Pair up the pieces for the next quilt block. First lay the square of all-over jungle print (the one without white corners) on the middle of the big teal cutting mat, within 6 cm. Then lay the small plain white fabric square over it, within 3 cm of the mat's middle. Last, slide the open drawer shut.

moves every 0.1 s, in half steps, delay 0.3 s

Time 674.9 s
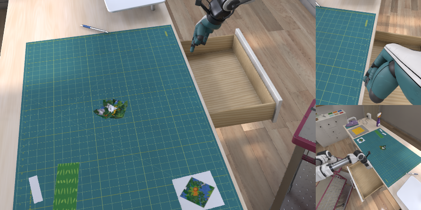C546 R532711527460580456497547588000t521544580i517548624m506544574r490540566e647644539

R590510564479528506500
R587510561479528506500
R588510559479526506500
R588514557481526505500
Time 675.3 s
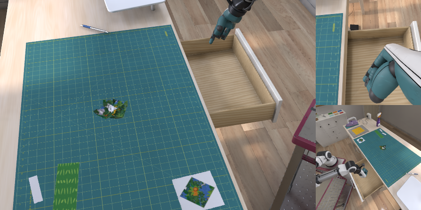C546 R550712540447570453511561579000t521544580i517548624m506544574r490540566e670649541

R589516556479528506500
R586520553479528506500
R584526552479528506500e568524477
R584532554479528506500e560514473
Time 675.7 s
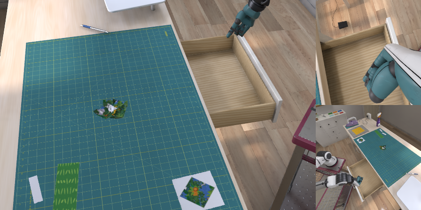C546 R568715553434561455523573565000t521544580i517548624m506544574r490540566e689656539

R582534553479528506500e555514475
R574540549479528506500e543508478
R565546542479528506500e536514482
R557562538479528506500e531526491
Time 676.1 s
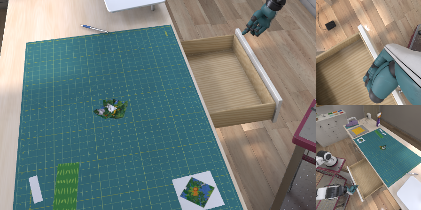C546 R585721565423551461531583546000t521544580i517548624m506544574r490540566e705661534

R554580535479528506500e523526493
R540586526483526506500e515528501
R523586515485524506500e500520506
R504576505486518503500e486512514
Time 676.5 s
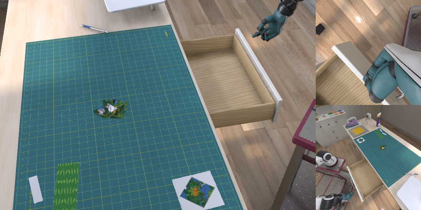C546 R598733574414541471534590525000t521544580i517548624m506544574r490540566e713666531

R494566500490512502500e483516517
R490550497496508501500
R490536495498506501500
R492522496
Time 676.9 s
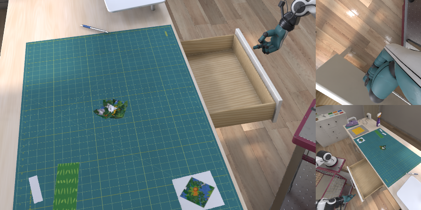C546 R601751577408535480534594509000t521544580i517548624m506544574r490540566e714671532

hold
R502498499
hold
hold
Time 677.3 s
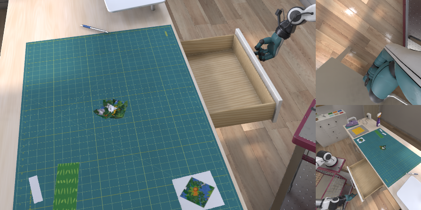C546 R599758577408534483534594507000t521544580i517548624m506544574r490540566e712674535

hold
hold
R500500500
hold
R502498499
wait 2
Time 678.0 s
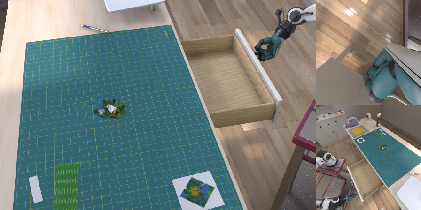C546 R599758577408534483534594507000t521544580i517548624m506544574r490540566e712674535

R494498500
R487498499
R482498496
R483496496
R484496497
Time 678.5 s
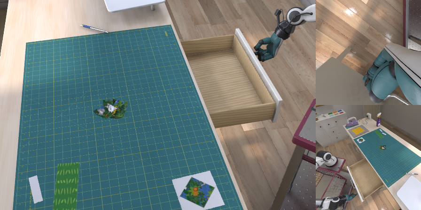C546 R598758577408534483534594507000t521544580i517548624m506544574r490540566e711674535

R484496497
R480496497
R474496495
R465498492
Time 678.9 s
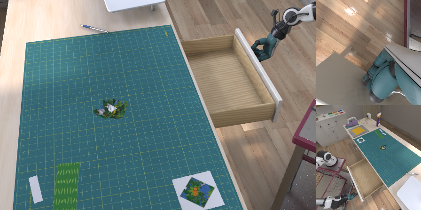C546 R594758576408534483534594507000t521544580i517548624m506544574r490540566e708674537

R459498492
R452498490e456490519
R446498488e452488520
R439498486e446490520
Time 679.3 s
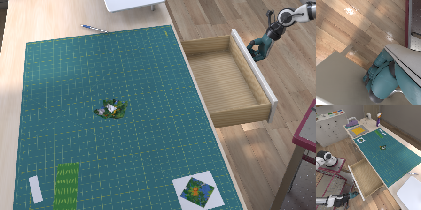C546 R588758575408535483534594507000t521544580i517548624m506544574r490540566e704673539

R438498487e444492521
R434498488e439494521
R432496489e437496521
R429496488e436496518
